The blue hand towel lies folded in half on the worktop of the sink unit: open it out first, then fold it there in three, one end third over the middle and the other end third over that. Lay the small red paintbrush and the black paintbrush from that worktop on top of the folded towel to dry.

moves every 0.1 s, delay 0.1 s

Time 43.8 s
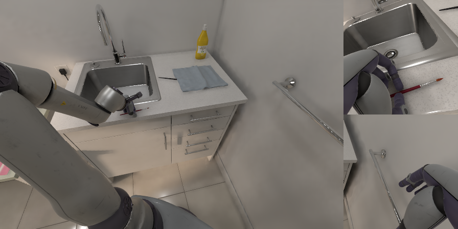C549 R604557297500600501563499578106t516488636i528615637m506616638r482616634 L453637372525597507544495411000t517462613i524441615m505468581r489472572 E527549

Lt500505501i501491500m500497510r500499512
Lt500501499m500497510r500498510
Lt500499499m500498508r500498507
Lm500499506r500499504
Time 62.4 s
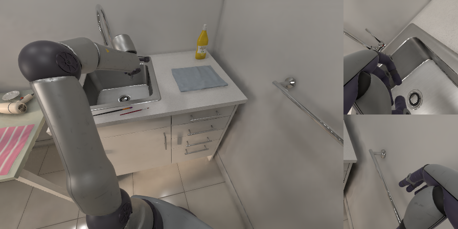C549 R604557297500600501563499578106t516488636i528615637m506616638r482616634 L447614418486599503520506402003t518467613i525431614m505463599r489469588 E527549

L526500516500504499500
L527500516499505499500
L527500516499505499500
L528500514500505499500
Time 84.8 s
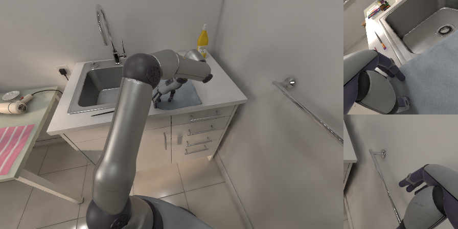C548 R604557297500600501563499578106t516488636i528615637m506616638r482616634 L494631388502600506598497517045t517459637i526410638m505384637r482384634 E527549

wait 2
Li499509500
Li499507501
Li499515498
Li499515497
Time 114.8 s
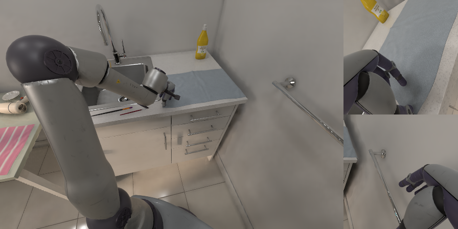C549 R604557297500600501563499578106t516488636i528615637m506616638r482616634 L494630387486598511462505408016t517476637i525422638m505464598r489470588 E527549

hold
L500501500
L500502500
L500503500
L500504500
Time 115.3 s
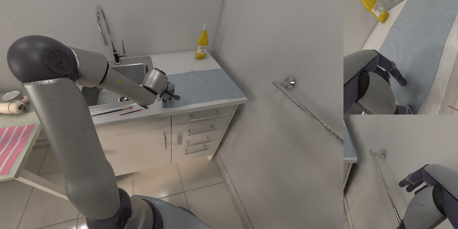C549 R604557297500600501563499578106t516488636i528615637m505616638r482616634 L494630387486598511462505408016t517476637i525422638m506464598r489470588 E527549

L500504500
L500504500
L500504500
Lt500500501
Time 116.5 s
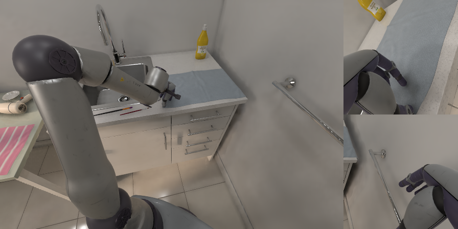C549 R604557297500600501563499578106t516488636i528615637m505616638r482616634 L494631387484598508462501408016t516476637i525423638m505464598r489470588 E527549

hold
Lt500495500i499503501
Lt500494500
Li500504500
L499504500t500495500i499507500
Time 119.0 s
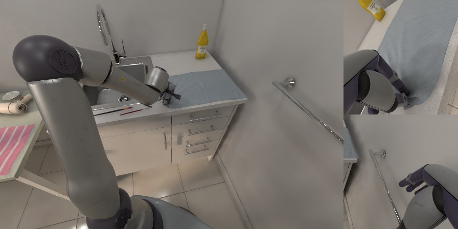C548 R604557297500600501563499578106t516488636i528615637m506616638r482616634 L494631387484598508461501408000t516458638i523446638m505462598r489471583 E527549

L500497501m500502495r500501495
L501491501t506462482i497533480r500501495
L503483501t506469487i498527485m500502495r500501495
L504483501t504477492i498519491r500500495
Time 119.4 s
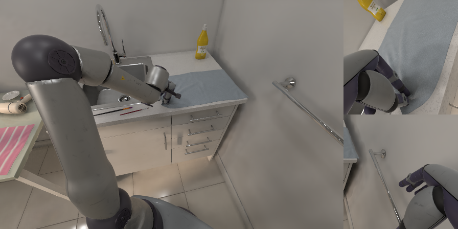C549 R604557297500600501563499578106t516488636i528615637m506616638r482616634 L494629387484598508462501408000t514457638i523447638m506462597r489472576 E527549

L503487500t504478492i498518491r500500495
L502492500m500502495
hold
hold
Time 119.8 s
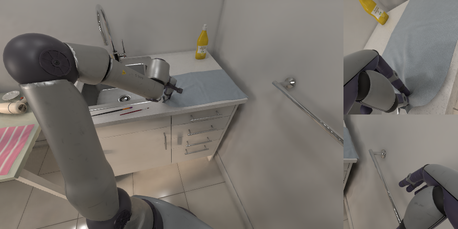C549 R604557297500600501563499578106t516488636i528615637m506616638r482616634 L495623387484598508462501408000t514457638i523446638m505462596r489473570 E527549

L501499500
L504495501499500497500r500499501
L508489502497500495500
L514482503496499493500
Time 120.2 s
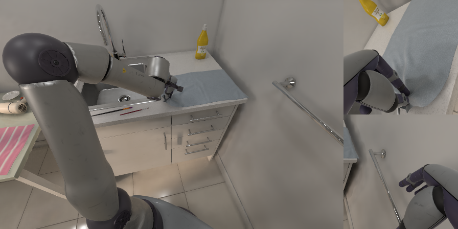C549 R604557297500600501563499578106t516488636i528615637m505616638r482616634 L496622387486599507462501408000t514457638i523446638m506462596r489473570 E527549

L521477504496500491500
L527477505496500492500
L533480504497500494500
L536485504
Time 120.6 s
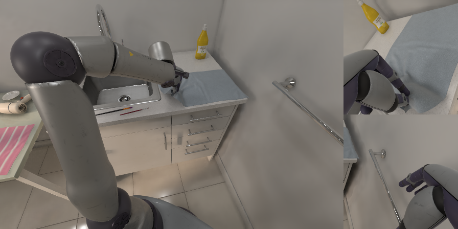C549 R604557297500600501563499578106t516488636i528615637m505616638r482616634 L505613388498600501462500408000t514457638i523446638m505462596r489472571 E527549

L537491505
L538499505
L538506505
L537514505
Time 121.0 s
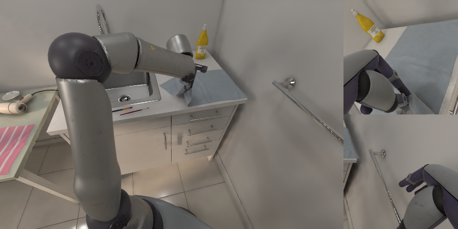C549 R604557297500600501563499578106t516488636i528615637m506616638r482616634 L521609390500600500462500407000t514457638i523446638m505462596r489472571 E527549

L533520505
L531524504
L527527503
L521526503t504476491i498521490
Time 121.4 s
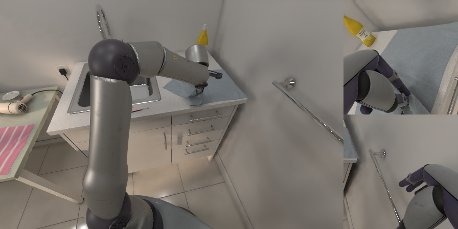C549 R604557297500600501563499578106t516488636i528615637m506616638r482616634 L538619392500600500462500407000t514457638i523446638m506462596r489472571 E527549

L515522502t504478492i498519491
L509515501
L505510501
L502505501
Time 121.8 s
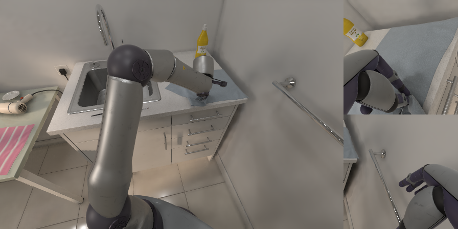C549 R604557297500600501563499578106t516488636i528615637m506616638r482616634 L544627393500600500462500407000t514457638i523446638m505462596r489472571 E527549

hold
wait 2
Lt504481493i499516493m500501496r500500501
Lt503493497i500503498m500502498r500500508
Lt502507499i501488500m500501500r500498515
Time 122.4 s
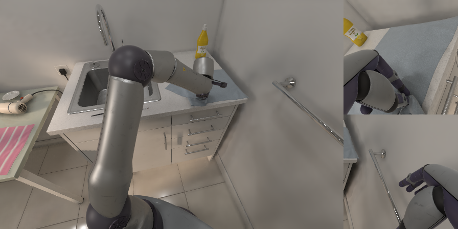C549 R604557297500600501563499578106t516488636i528615637m505616638r482616634 L544628393500600500462500407000t514457638i523446638m505462596r489472571 E527549

Lt502512500i502481502m500501501r500498515
Lt501514500i502482500r500498510
Lt499509500i501491500m500500502
Lt500502500i500499499
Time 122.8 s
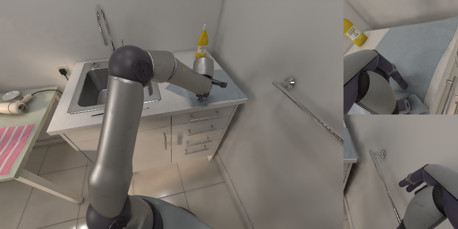C549 R604557297500600501563499578106t516488636i528615637m506616638r482616634 L544628393500600500462500407007t517469637i524428639m506463597r489470587 E527549

hold
Lt500499500
Li500501500
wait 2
L500495500t500506500i501495500
L499489500t500507500i501493500
L498482501500499500500
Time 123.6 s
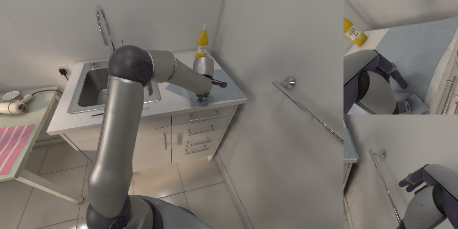C549 R604557297500600501563499578106t516488636i528615637m505616638r482616634 L544628393500600500462500408008t517470637i524428638m505463598r489470588 E527549

L495478504500497500500
L489480509499494500500
L482485515499490500500
L476491520500487500500
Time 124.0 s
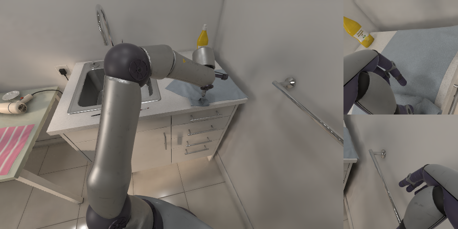C549 R604557297500600501563499578106t516488636i528615637m505616638r482616634 L543620395500600500465500406016t517476637i525422638m505463598r489470588 E527549

L472495522500485501500
L469499523500484501500
L469500522500483500500
L468500520500483500500
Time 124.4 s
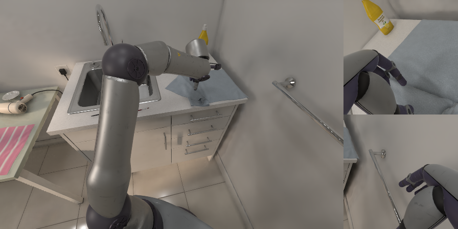C549 R604557297500600501563499578106t516488636i528615637m506616638r482616634 L530617405500600499488499401017t517476637i525422638m505463598r489470588 E527549

L467500519501484501500
L467500519501484501500
L467499518501484500500
L468499516501484500500
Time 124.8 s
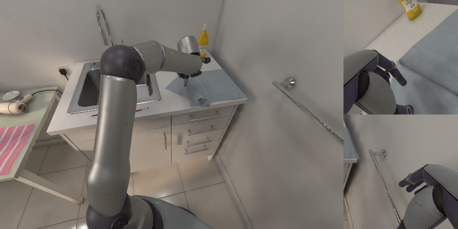C549 R604557297500600501563499578106t516488636i528615637m506616638r482616634 L516617413500600499513499401017t517476637i525422638m505463598r489470588 E527549

L470499513501486501500
L477499510501489501500
L485499506501493500500
L493500503
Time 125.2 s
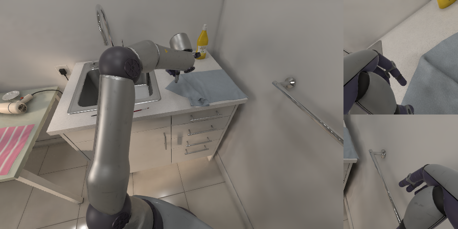C549 R604557297500600501563499578106t516488636i528615637m505616638r482616634 L503616419500600501533501406017t517476637i525422638m506463598r489470588 E527549

L497500501500499501500
hold
hold
L500506500
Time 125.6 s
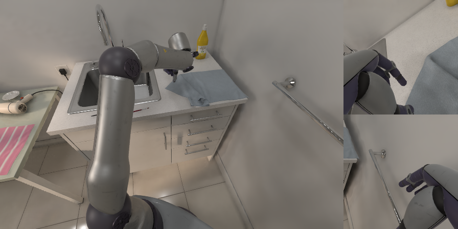C549 R604557297500600501563499578106t516488636i528615637m506616638r482616634 L501616420500600501536501407017t517476637i525422638m505463598r489470588 E527549

L499513500
L498520500
L499523500
L499523499
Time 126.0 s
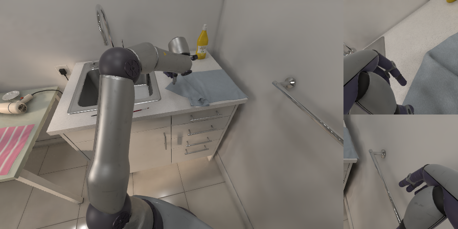C549 R604557297500600501563499578106t516488636i528615637m506616638r482616634 L501621420500600501536501407017t517476637i525422638m506463598r489470588 E527549

L499518500
L499512500
L500508500
hold
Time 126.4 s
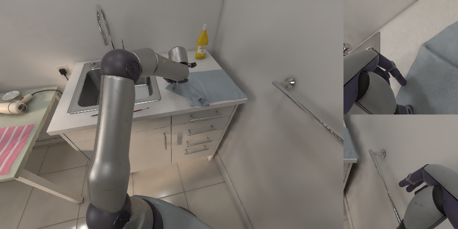C549 R604557297500600501563499578106t516488636i528615637m506616638r482616634 L500629420500600501536501407017t517476637i525422638m505463598r489470588 E527549

L500501500
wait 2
L500501500
L500503500
L500505500
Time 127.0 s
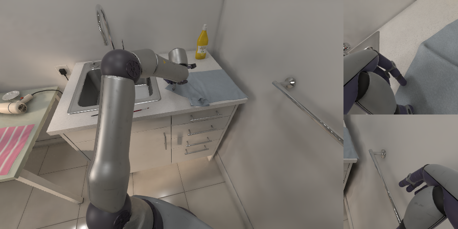C549 R604557297500600501563499578106t516488636i528615637m505616638r482616634 L500630420500600501536501407017t517476637i525422638m505463598r489470588 E527549

L500505500
L500505500
L500506500500499500500
hold
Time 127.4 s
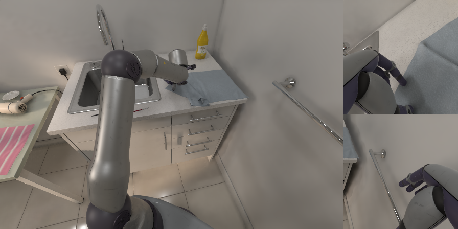C549 R604557297500600501563499578106t516488636i528615637m505616638r482616634 L500631420500600501536501407017t516476637i525422638m506463598r489470588 E527549

hold
hold
L500506500498500500500
L500506500497500500500i500501500
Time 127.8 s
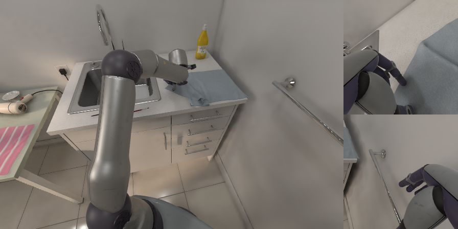C548 R604557297500600501563499578106t516488636i528615637m506616638r482616634 L500631420500600501536500407017t516476637i525422638m505463598r489470588 E527549

L500505500497500500500
hold
hold
hold
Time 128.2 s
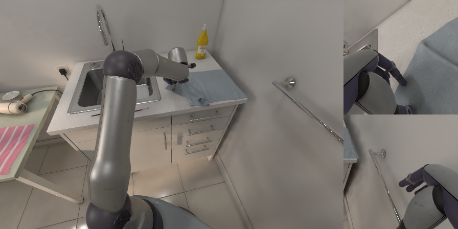C549 R604557297500600501563499578106t516488636i528615637m505616638r482616634 L500631420501600498536498407017t517476637i525422638m505463598r489470588 E527549

L500506499501500500500i500500501
L500506498503500501500
L500505498i500499501
Li500499500
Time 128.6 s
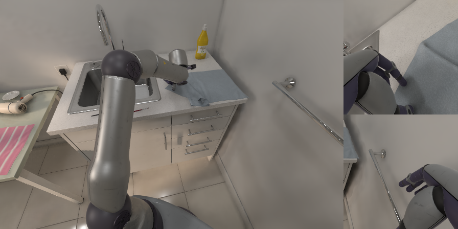C548 R604557297500600501563499578106t516488636i528615637m505616638r482616634 L500631420500600502536502407016t517476637i525422639m506463598r489470588 E527549

hold
hold
Lt500495500i500506500
hold
Li499507500
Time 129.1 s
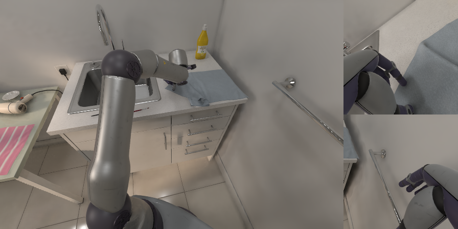C548 R604557297500600501563499578106t516488636i528615637m505616638r482616634 L500631420500600501536501407016t517475637i525423639m506463598r489470588 E527549

Lt500496500i499507500
Lt500496500i499507499
Lt500496500i499507499
Lt500495500i499506500
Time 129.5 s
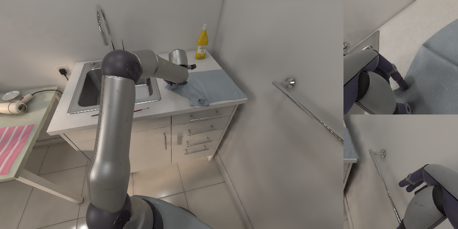C548 R604557297500600501563499578106t516488636i528615637m506616638r482616634 L500631420500600502536501407007t516471637i524432638m505463598r489470588 E527549

hold
Lt500495500i499505500
Lt500495500i499506500
Lt500495500i499506500
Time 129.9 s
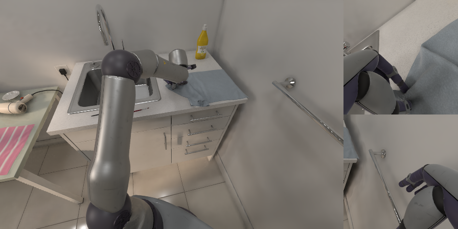C548 R604557297500600501563499578106t516488636i528615637m506616638r482616634 L500631420500600501536501407000t516467637i523437638m506463598r489470588 E527549

Lt500494500i499506500
L500505500t501494500i500506499
Lt501493499i500505498
Lt501496499i500502499
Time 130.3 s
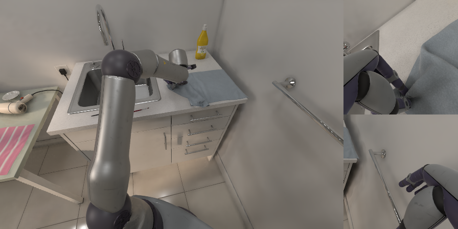C548 R604557297500600501563499578106t516488636i528615637m506616638r482616634 L500631420500600501536501407000t516464638i523444638m505463598r489470588 E527549

Lt502485495i499514494m500501498r500500498
Lt504472489i498527486m500502495r500501495
Lt505460481i497537476
Lt505462482i497535477m500502495r500501495
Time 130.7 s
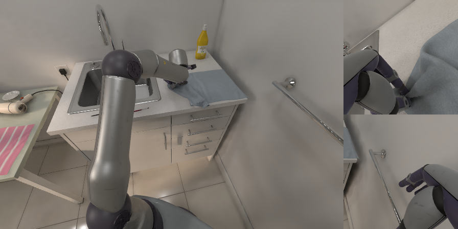C548 R604557297500600501563499578106t516488636i528615637m506616638r482616634 L500631420500600501536501407000t516461637i523447637m506463597r489470586 E527549

Lm500502495r500501495
L500499500m500502495r500501495
L500497500m500502495r500501495
L501492501m500502495r500501495
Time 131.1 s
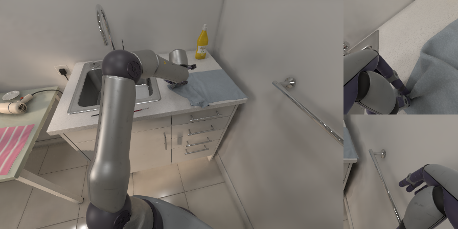C549 R604557297500600501563499578106t516488636i528615637m506616638r482616634 L500631420500600501536501407000t516461636i522448637m505463595r489471580 E527549

L502485502m500502495r500501495
L503482502m500502495r500500495
L502485502m500502495r500500496
L501491501m500502495r500500497
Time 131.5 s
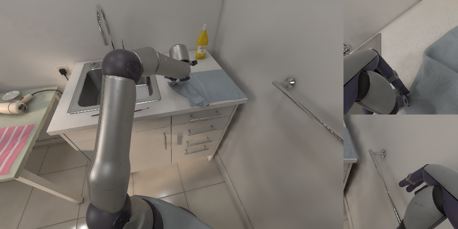C549 R604557297500600501563499578106t516488636i528615637m505616638r482616634 L501626420500600501536501407000t516460636i522448637m506464592r489472574 E527549

Lm500502495
L500499500m500501495
Lm500501495
Lm500501495
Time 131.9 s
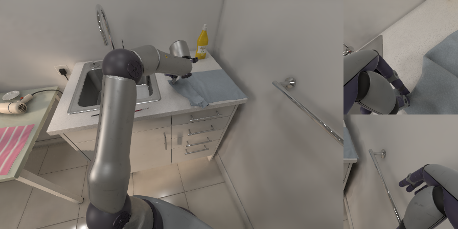C549 R604557297500600501563499578106t516488636i528615637m506616638r482616634 L501623421500600501536501407000t516460636i522448637m505465589r489472571 E527549

Lm500501495
Lm500501495
L501499501m500501495
L503495503500501500500m500501496
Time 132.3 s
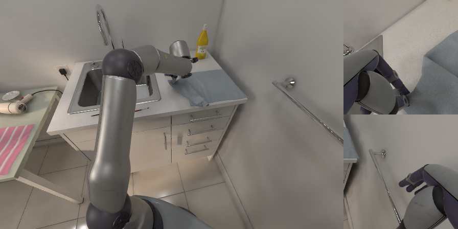C549 R604557297500600501563499578106t516488636i528615637m506616638r482616634 L501623421500600501536501407000t516460636i522447637m506466584r489472571 E527549

L506490507500503500500m500501497
L511483512501504499500m500502497
L517478517503505499500
L521477522506506498500
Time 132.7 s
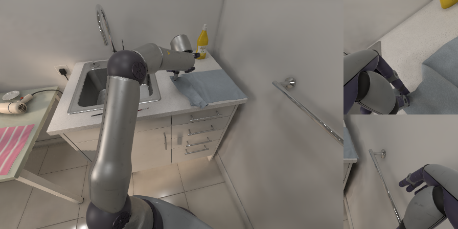C549 R604557297500600501563499578106t516488636i528615637m505616638r482616634 L505617425501600502532502405000t516460636i522447637m505467580r489472571 E527549

L523482525509506497500
L525489526509507498500
L527497527508508498500
L526508527505507499500
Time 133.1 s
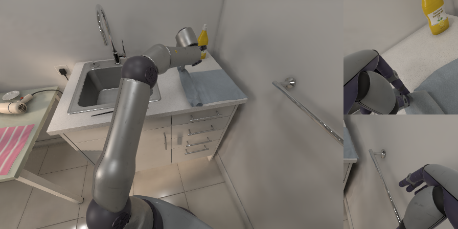C549 R604557297500600501563499578106t516488636i528615637m506616638r482616634 L516611436504599513522512403000t516460636i522448637m505468580r489472571 E527549

L524516527503507500500
L523523525502507500500
L519525522501505500500
L516525517501503500500
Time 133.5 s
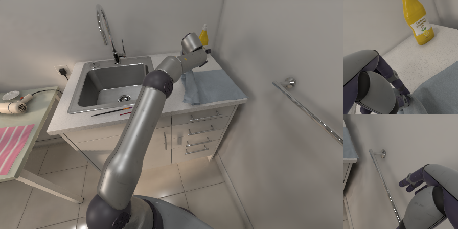C549 R604557297500600501563499578106t516488636i528615637m505616638r482616634 L526618447506599516512515402000t516460636i522448637m505468580r489472571 E527549

L512524512501502500500
L506516508
L503511505
L501504502
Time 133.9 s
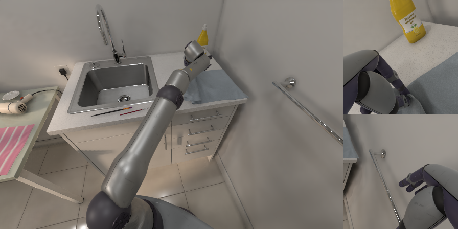C549 R604557297500600501563499578106t516488636i528615637m506616638r482616634 L530627451507598516510516402000t516460636i522448637m506468580r489472571 E527549

hold
hold
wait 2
L501499501501499499500
L502498502503496498500
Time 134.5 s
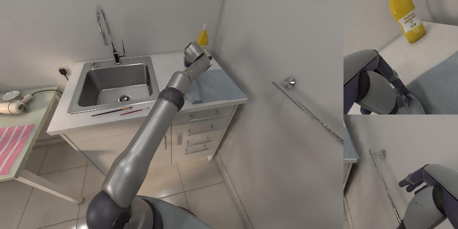C549 R604557297500600501563499578106t516488636i528615637m506616638r482616634 L531628452507598516510516402000t516460636i522448637m506468580r489472571 E527549

L505496502505493496500
L507495502507491495500
L508496503508490493500
L509500504508489492500
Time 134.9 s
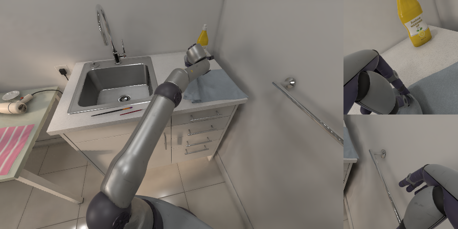C549 R604557297500600501563499578106t516488636i528615637m505616638r482616634 L533626453509597524520522405000t515460636i522448637m506468580r489472571 E527549

L508501504507489492500
L509504503507491493500
L506504503506493495500
L503502502504495496500
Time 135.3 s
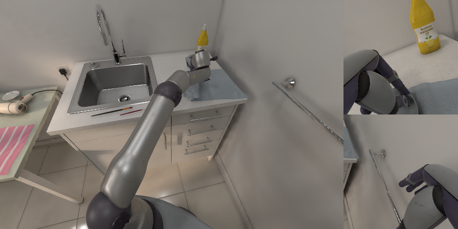C549 R604557297500600501563499578106t516488636i528615637m505616638r482616634 L536626455515593535536528411000t515460636i522448637m506468580r489472571 E527549

hold
L500500501500499499500
L500500501
hold
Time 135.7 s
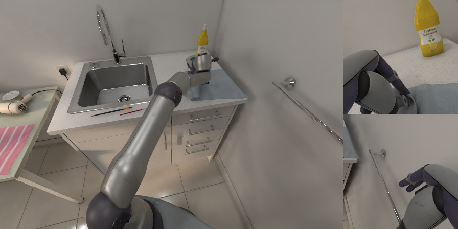C549 R604557297500600501563499578106t516488636i528615637m506616638r482616634 L538627456517590540542530415000t515460636i522448637m506468580r489472571 E527549

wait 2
Lt505465483
Lt505472488i498527484m500500502r500500503
Lt503491496i500504496m500498506r500499510
Lt501508500i501484501m500497515r500499513
Lt501512501i502479502m500498510r500498512
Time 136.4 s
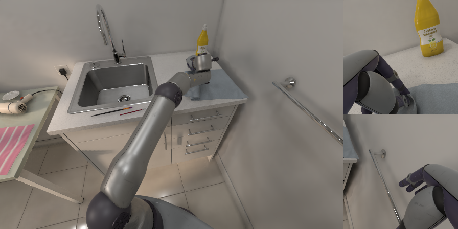C549 R604557297500600501563499578106t516488636i528615637m505616638r482616634 L538627456517590540543530415000t515460636i523447637m505467581r489472574 E527549

Lt501514502i502479501m500499507r500497509
Lt500507501i501491500m500498508r500498505
Li500499499m500498507
Lt500499500i500502500
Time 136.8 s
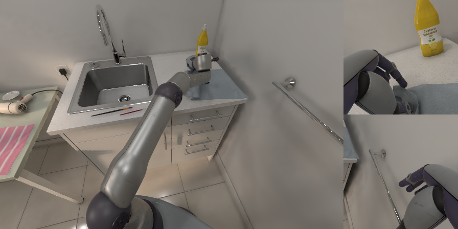C549 R604557297500600501563499578106t516488636i528615637m506616638r482616634 L538627456517590540543530415010t517472637i525425638m505465593r489470588 E527549

hold
hold
hold
L499496498
L498491495
